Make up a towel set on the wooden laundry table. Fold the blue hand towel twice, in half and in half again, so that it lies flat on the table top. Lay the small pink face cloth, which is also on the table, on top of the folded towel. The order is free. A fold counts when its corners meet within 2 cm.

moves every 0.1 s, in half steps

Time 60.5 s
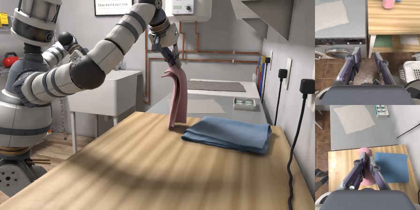C516 R513522471537579549588487454007e452522414 L427545536564573477467500406037e368510613

hold
hold
hold
hold
hold
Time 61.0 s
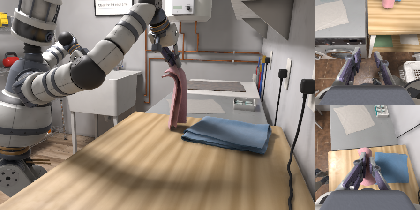C516 R513522471537579549588487454007e452522414 L427545536564573477467500406037e368510613

hold
hold
hold
R534512481497500495500e509508506
R569524463495500493500
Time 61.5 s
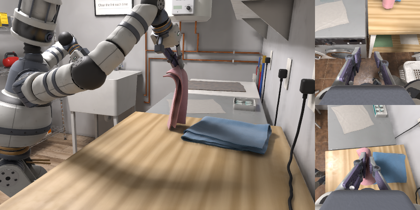C516 R518523469539579548588484455007e453523414 L427545536564573477467500406037e368510613

R585534454495500491500
R585534454494500487500
R583536455492500485500
R582540457491502482500
R580550459491502482500
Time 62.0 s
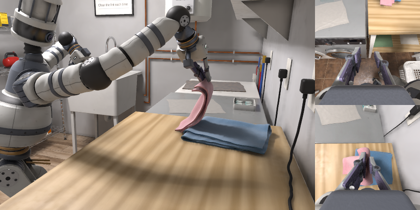C516 R539533458547577544586473456007e456524420 L427545536564573478467500406037e368510613

R574558460491502482500
R570566461491502480500
R567568463489502480500
R563574464490502478500e510542500
R556574471490500478500
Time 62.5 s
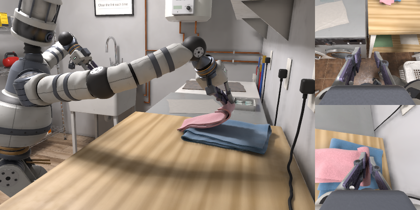C516 R557551449559572538580456459007e459531422 L427545536564573478467500406037e368510613

R549568472492502485500
R543560475495502491495
R536548480
R529536485
R515520492498502498500
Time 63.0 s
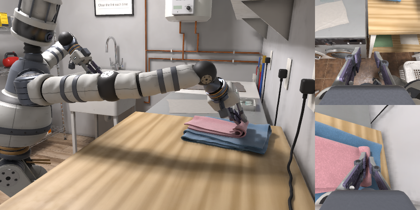C516 R566564444563569536577451460005e463535432 L427545536564573478467500406037e368510613

hold
hold
R502500498
hold
hold
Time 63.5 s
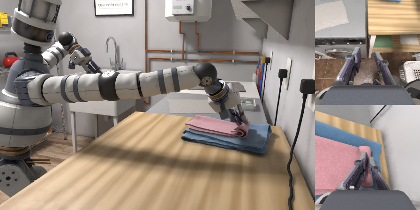C516 R566564443563569535577450460005e464535433 L427545536564573477467500406037e368510613

hold
R500500500500500500522
hold
hold
hold
hold
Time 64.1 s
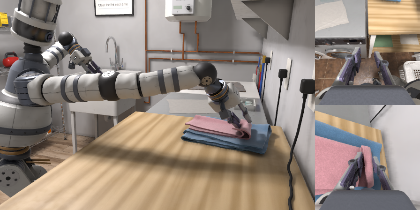C516 R566564443563569535577450460027e464535433 L427545536564573477467500406037e368510613

hold
R500490500497500495515
R500474500494500489500
R496448499493498483508
R494418501490498478500
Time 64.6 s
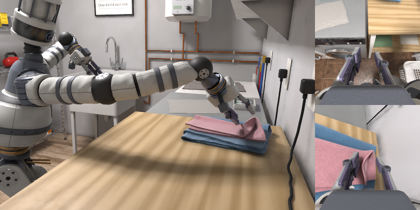C516 R566557443569565532572441463046e461536425 L427545536564573477467500406037e368510613

R477412494491500482509
R449428479e461496432
R423454465502500502511
R410468458505498507500
R405472460507498509511
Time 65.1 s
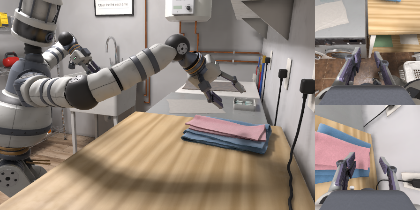C516 R549541436572562530569438463069e450534407 L427545536564573477467500406037e369511613

R404478457506498511500
R406478458506498513511
R406476458506498513500
R404476457506498513511
R405478460506498513500
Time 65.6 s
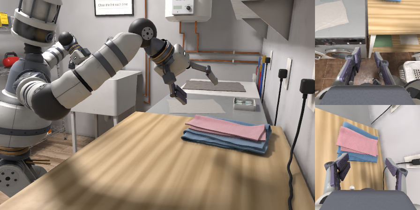C516 R524535425566567533574446461097e435537393 L427545536564573477467500406037e369511613

R426482467504498511500
R462492483
R490498496501498504500
hold
hold
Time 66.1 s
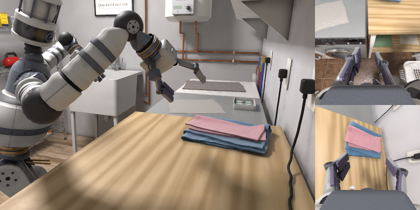C516 R517533422564569535577449460096e431538390 L427545536564573477467500406037e369511613

hold
hold
hold
hold
hold
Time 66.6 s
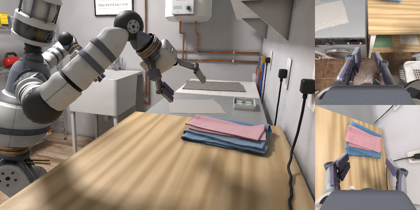C516 R517533422563569535577450460096e431538391 L427545536564573477467500406037e369510613

hold
hold
hold
hold
hold
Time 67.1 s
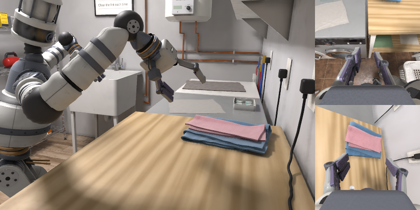C516 R517533422563569535577450460096e431538391 L427545536564573477467500406037e369510613

done
